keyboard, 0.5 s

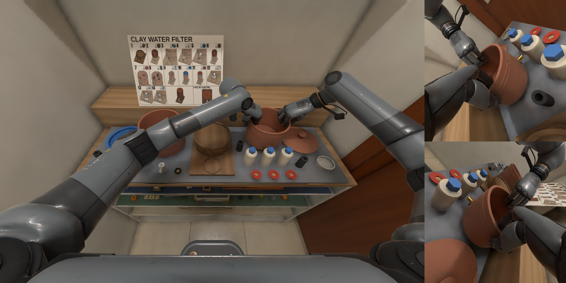R 346 454 492, 0 97 26, -100 0 -2, 2, tips 16 36 124, 24 54 126, 6 56 125, -14 61 121. L 171 455 489, 0 97 26, -100 0 -2, 3, tips 17 -38 124, 24 -57 125, 6 -59 125, -14 -64 121. Base. Head 0 50. Camera 579, 0 77 64, 100 0 0

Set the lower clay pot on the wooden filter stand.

R> a1 r8 s1 x2 L> r7 s1 x3 thumb 1 -6 -5 index 0 4 -2 middle 0 2 -1 ring 0 2 -1
